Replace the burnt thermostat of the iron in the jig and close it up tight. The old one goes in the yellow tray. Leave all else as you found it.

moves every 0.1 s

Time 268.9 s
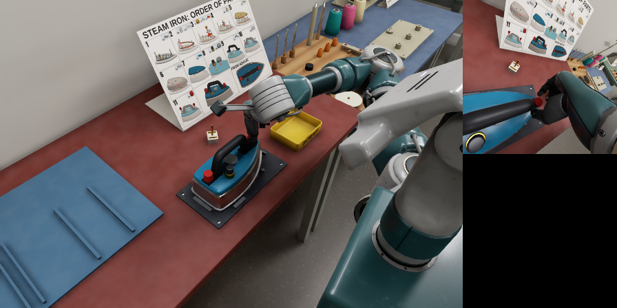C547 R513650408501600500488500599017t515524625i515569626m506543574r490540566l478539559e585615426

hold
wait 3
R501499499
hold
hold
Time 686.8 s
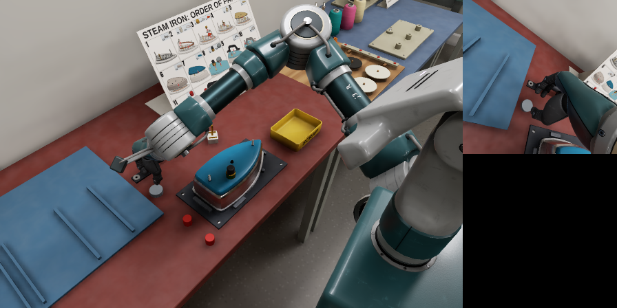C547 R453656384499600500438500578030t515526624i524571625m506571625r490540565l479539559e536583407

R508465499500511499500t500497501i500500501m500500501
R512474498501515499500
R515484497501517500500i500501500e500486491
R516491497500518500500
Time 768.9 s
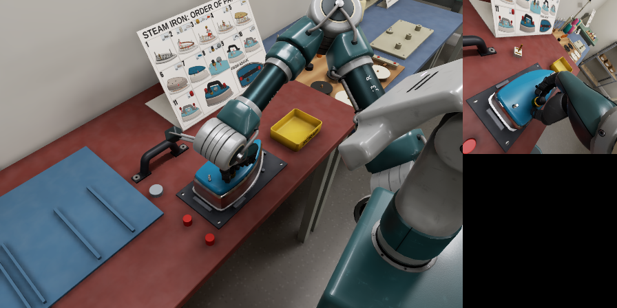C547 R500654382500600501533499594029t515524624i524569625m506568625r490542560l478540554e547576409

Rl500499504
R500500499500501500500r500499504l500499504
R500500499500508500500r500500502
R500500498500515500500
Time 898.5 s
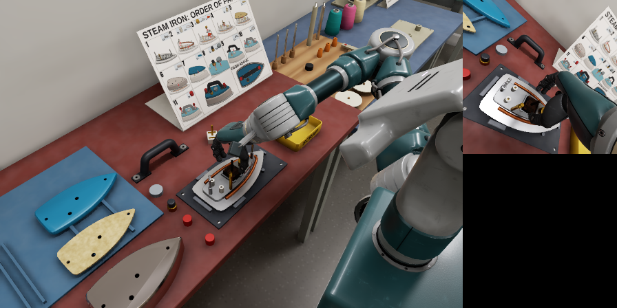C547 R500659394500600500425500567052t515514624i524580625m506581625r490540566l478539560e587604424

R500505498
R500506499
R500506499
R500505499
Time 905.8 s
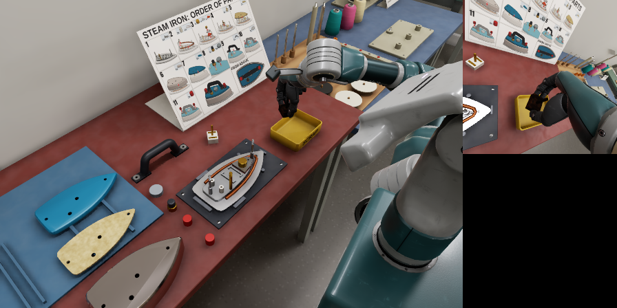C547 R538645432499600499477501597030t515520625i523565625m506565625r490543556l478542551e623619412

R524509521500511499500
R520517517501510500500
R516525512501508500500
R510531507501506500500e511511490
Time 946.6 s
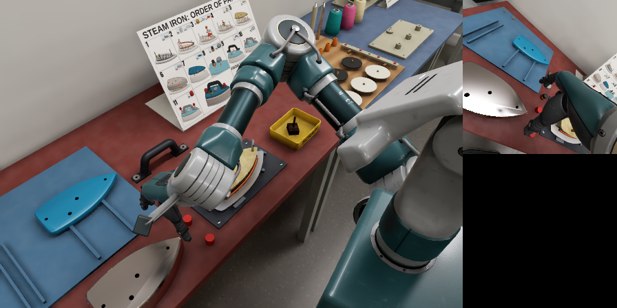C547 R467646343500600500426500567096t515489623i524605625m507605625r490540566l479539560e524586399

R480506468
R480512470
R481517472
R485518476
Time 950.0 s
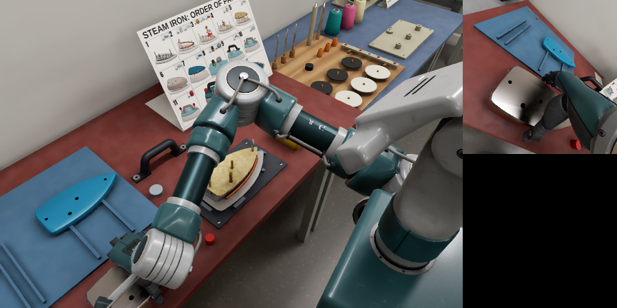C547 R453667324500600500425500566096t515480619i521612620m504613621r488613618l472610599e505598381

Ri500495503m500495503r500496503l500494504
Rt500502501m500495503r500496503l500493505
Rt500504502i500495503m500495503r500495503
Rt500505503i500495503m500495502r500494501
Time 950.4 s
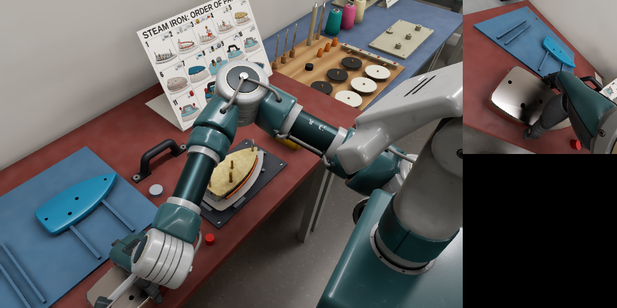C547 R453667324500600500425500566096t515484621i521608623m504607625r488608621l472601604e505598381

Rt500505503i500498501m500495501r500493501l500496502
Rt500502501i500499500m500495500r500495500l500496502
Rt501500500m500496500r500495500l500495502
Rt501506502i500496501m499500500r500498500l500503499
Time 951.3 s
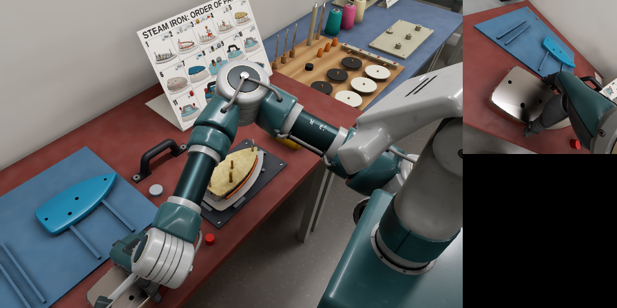C547 R453667324500600500425501566096t515487623i521607624m504603625r488601622l473598605e505598381

hold
Ri500487504
hold
hold
hold
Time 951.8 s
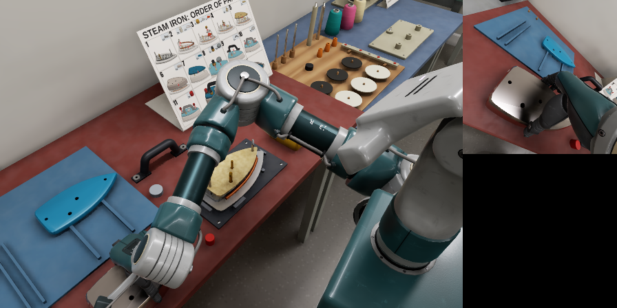C547 R453667324500600500425500566096t514486622i521607624m504603625r488601622l472598605e505598381

R500497499501500500500
R500493499
R500485499
R501478500
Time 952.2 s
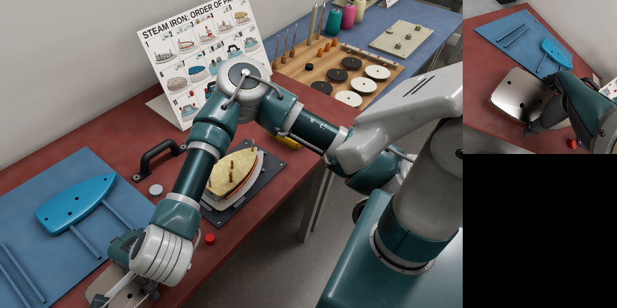C547 R453663324500600500425500566096t515487623i521607624m504603625r488601622l472598605e505596381

R503473503
R505471506
R508472510
R511475514
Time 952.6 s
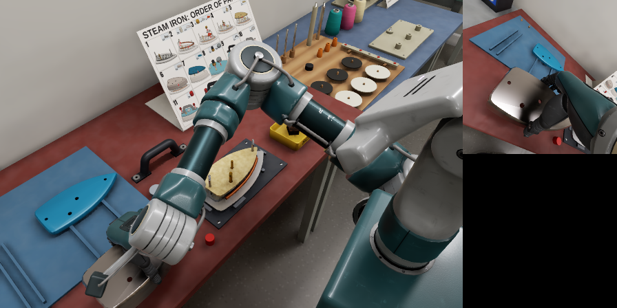C547 R455651328500600500425500566096t515487623i521607624m504603625r488601622l472598605e509590384

R513477516
R513478517
R514479518
R515480520
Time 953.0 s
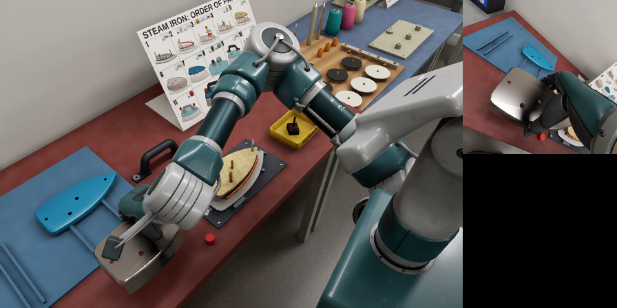C547 R461642336500600500425500566096t515487623i521607624m504603625r488601622l472598605e517585391

R516485521
R516490522
R516495523
R517498523
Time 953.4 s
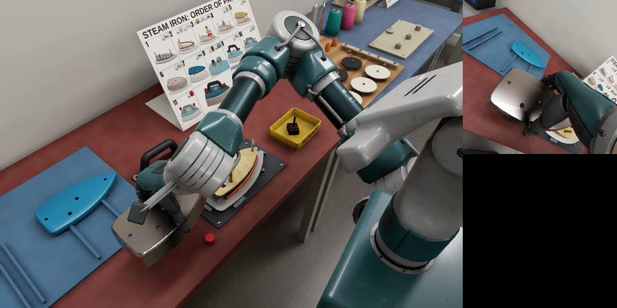C547 R468638346500600500425500566096t515487623i521607624m504603625r488601622l472598605e527584400

R517499523t499524505i499487504m501494501
R517499523
R518499523
R518499524
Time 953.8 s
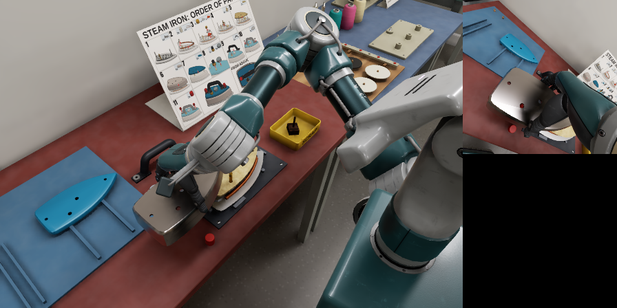C547 R476638357500600500425500566096t514486622i521607624m504603626r488601622l472598605e538586409

R518499524
R517499524
R517499524
R518499524500501500500
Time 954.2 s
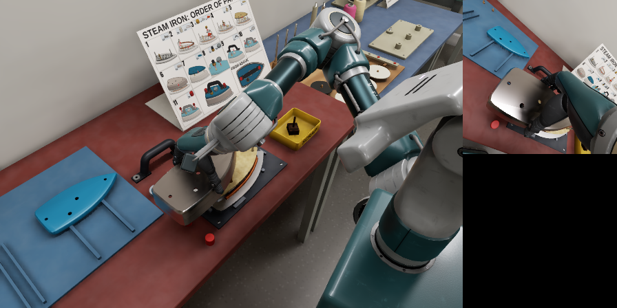C547 R483638368500600500425500566096t514487622i521607624m504603626r488601622l472598605e551589417

R518499523
R517499523
R517499524501500500500
R519499525
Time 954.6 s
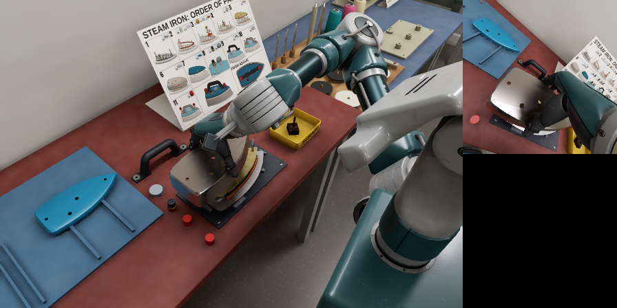C547 R491638380500600501426499567096t514487622i521607624m504603626r488601622l472598605e566594422

R520499525
R519500524e539512504
R516503520
R512504516
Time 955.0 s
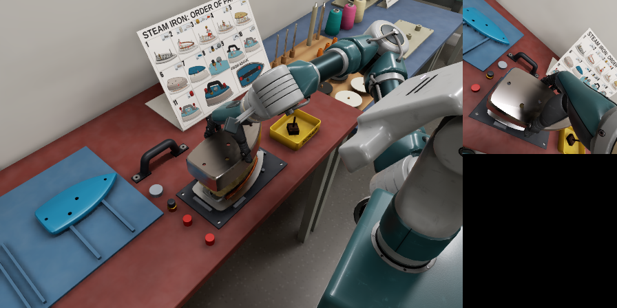C547 R499639390500600501426499567096t514487622i521607624m504603626r488601622l472598605e581599424

R508505511t501524505
R505505506
R503503502
hold
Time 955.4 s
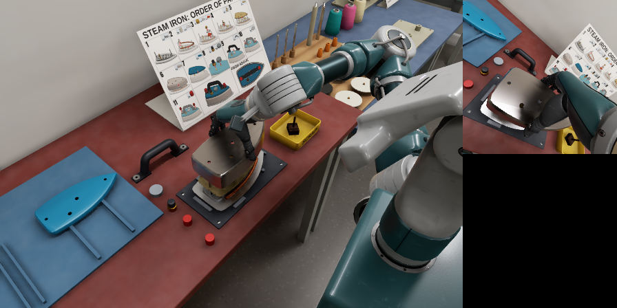C547 R501641393500600501426499567096t515487623i521607624m504603626r488600622l472598605e587602424

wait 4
R500498498
hold
hold
hold
R500503499499500501500
R500506499497500502500
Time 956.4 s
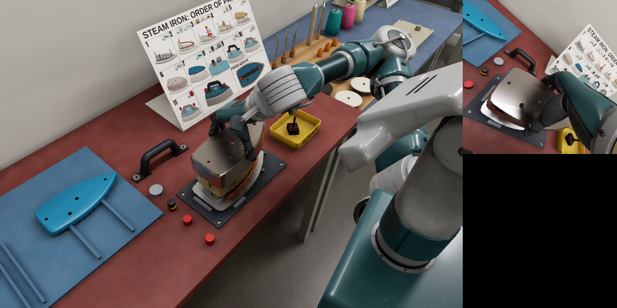C547 R500642393499600500426499567096t515487623i521607624m504603626r488600622l472598605e587603424

R500508499497500502500
R499508498497500501500
R499509498498500501500
R499510499
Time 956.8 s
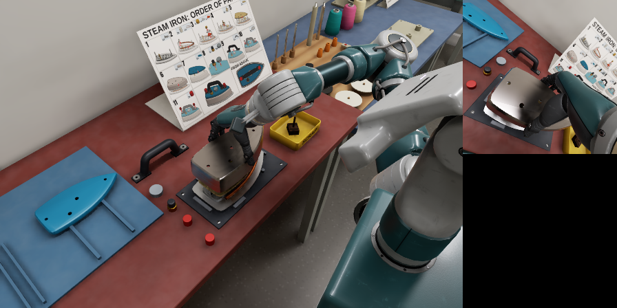C547 R500646392497600496426501567096t515487623i521607624m504603626r488600622l472598605e589605424

R500510499
R500510499
R500508499
R500506499
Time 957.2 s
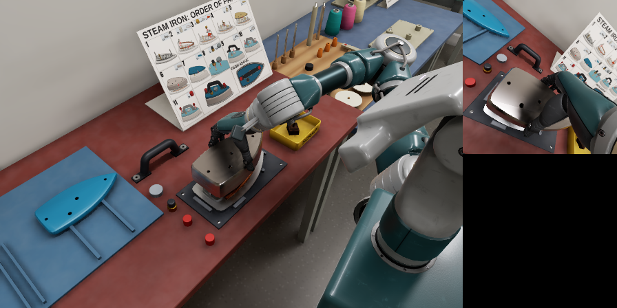C547 R500651393497600496426501567096t515487623i521607624m504603626r488600622l472598605e589607424

hold
hold
Rt499523504i499488503m501493500
hold
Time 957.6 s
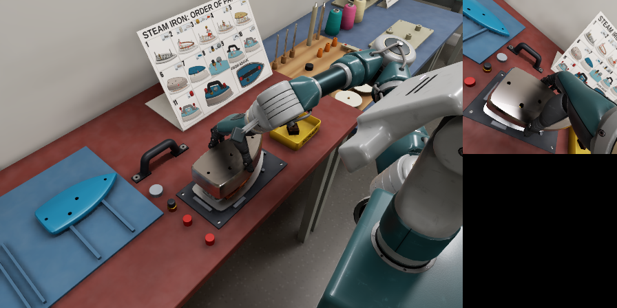C547 R500652393497600496426501567096t515487623i521607624m504603626r488600622l472598605e589608424

hold
hold
Rt501525505i499490503m501495501
R501500499499500501500
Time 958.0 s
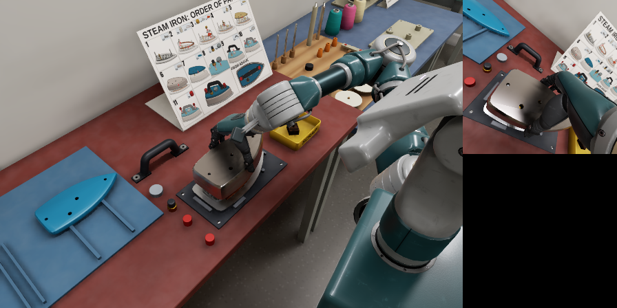C547 R500652393497600496426501567096t514486622i521605624m505602626r488600622l472598605e589608424

R501501499
R501502499
R501502499
R500502499
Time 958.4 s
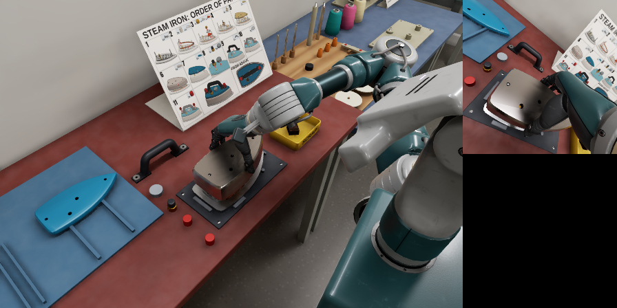C547 R500653393496600495426501567096t514486622i521605624m505602626r488600622l472598605e590609424

R500502499
R500502499
R501502498
R501502498
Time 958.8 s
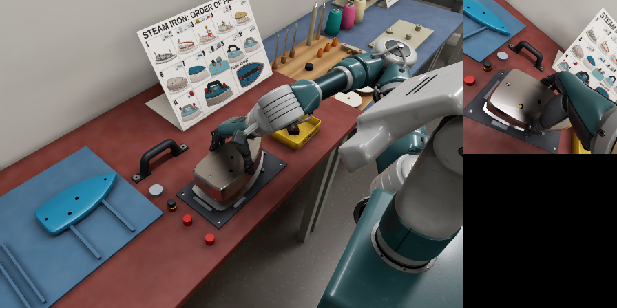C547 R500654393496600495426501567096t514486622i521605624m505602626r488600622l472598605e590609424

R500502498
R500503499
R500503499
R500502499
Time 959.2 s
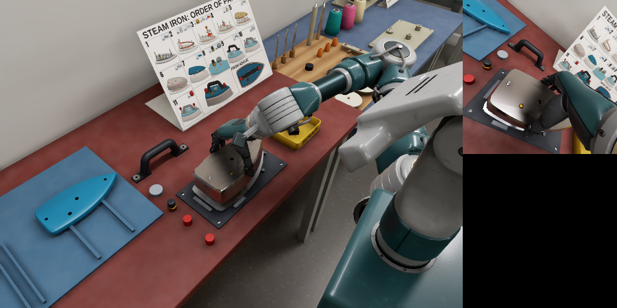C547 R500656393496600495426501567096t514486622i521605624m505602626r488600622l472598605e590610425

R500502498
R500502498
R500501499t502524505i499491503m500494501
R500500499
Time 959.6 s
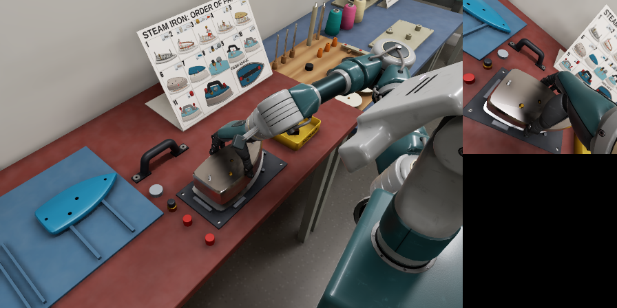C547 R500657393496600495426501567096t515487623i520606624m505603626r488600622l472598605e590610425

hold
hold
R500499499
R500501499
R501503498
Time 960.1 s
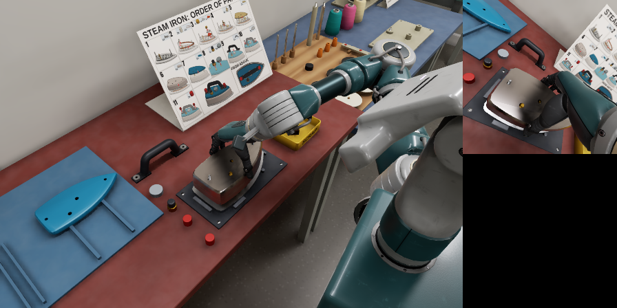C547 R500658393496600495425501567096t515487623i520606624m504603626r487600622l472598605e590610425

R501504498e503499500
R500504499t499523504m500493500
R500503499
R500504499
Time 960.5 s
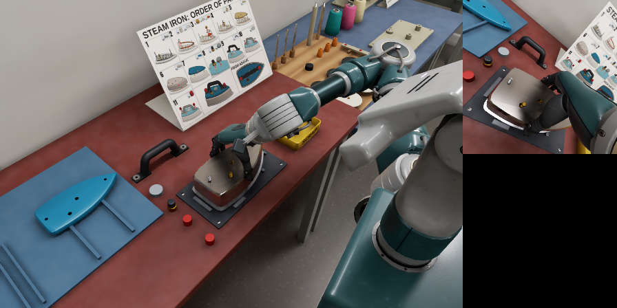C547 R500660393496600495425501567096t515487623i520606624m504603626r487600622l472598605e590610425

R500503498
R500502498
R500501498
R501501499
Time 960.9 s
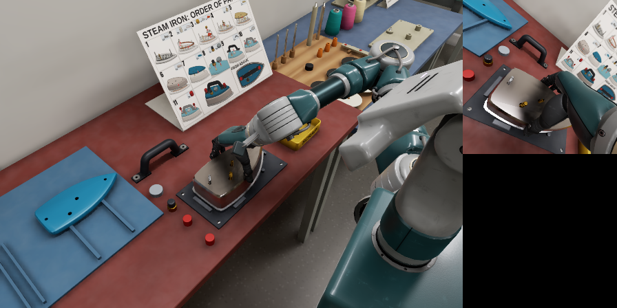C547 R500661393496600495426501567096t515487623i520606624m504603626r487601622l472598605e590611425

R501501499
R501502499
R501502498
R500503498t498522504i501489503m500492501r501496501
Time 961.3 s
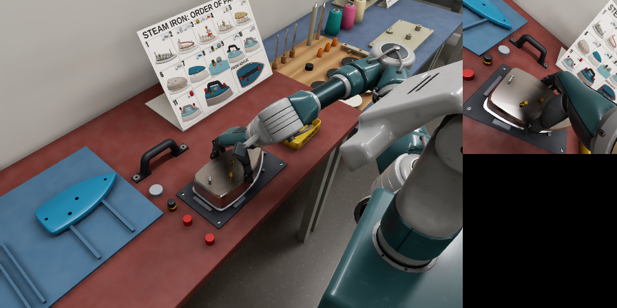C547 R500662393495600495426500567096t515488623i520607624m504603626r487601622l472598605e591611425

R500499499
hold
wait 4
Rt499512503i500494502m500496501r500498500
Rt500501500i500499500m500499500r500499500l500501500
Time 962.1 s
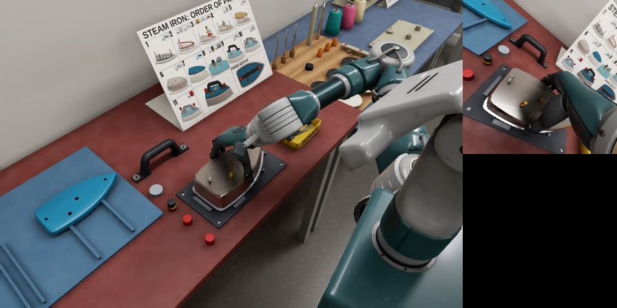C547 R500661393496600495426500567096t514487623i521607624m504604626r488601622l472599605e590611425

Rt500499500i500501500m500501500r500501500
Rt500499500i500501499m500502500r500502500l500501499
Rt500499500i500502499m500503499r500503500l500502499
Rt500499499i500503498r500503500
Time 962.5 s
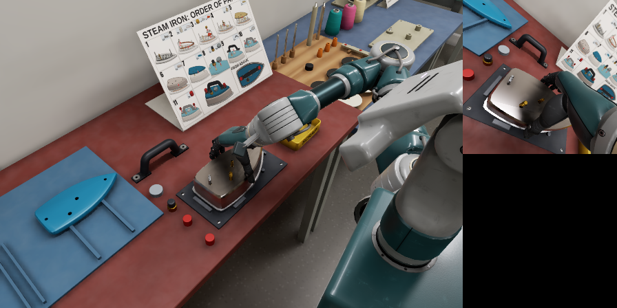C547 R500661393496600495426501567096t514485622i521609623m504606625r488604622l472601604e590611425

Rt501493496i500508495m500508495r500510496l500509495
Rr500510495
Rt501496497i500504498
Ri500499501m500502499l500505496
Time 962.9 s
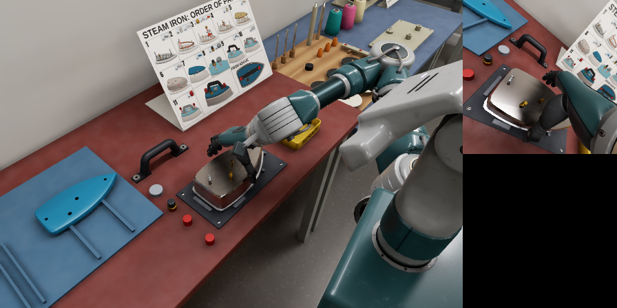C547 R500661393496600495426501567096t515479618i521616619m504613621r488614617l472609599e590611425

Rt500501500
Rm500501500
R500498498
R501492498
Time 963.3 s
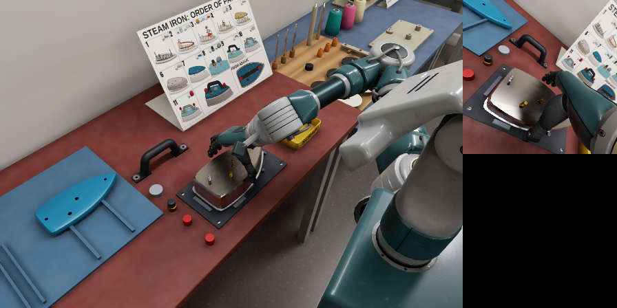C547 R500661393496600495426501567096t515480618i521613620m504614621r488614617l472612597e590611425

R501485498
R500477499501500500500
R497470498501500499500
R493465497502500499500
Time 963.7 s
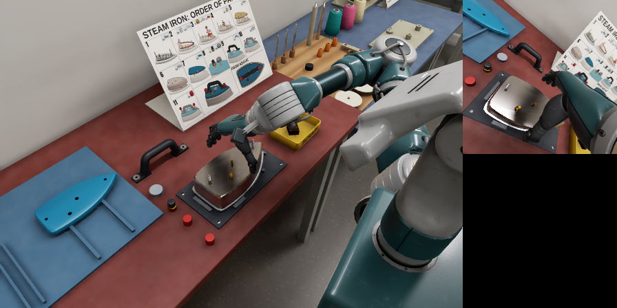C547 R500650393497600496426500567096t515480618i521613620m504614621r488614617l472612597e589608424

R485470495
R472482492501500499500
R462493491e459486499
R458500490
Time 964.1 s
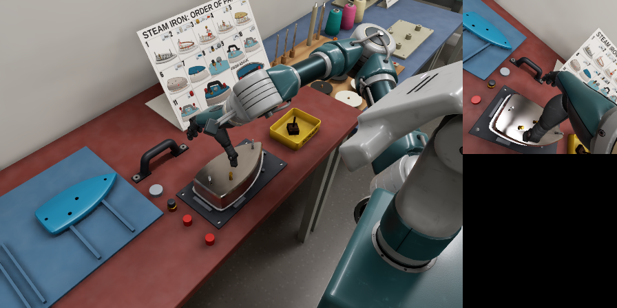C547 R487644390498600497426501567096t515480618i521613620m504614621r488614617l472612597e575601424

R460503490501500500500
R462503490
R462503490
R461503491501500500500
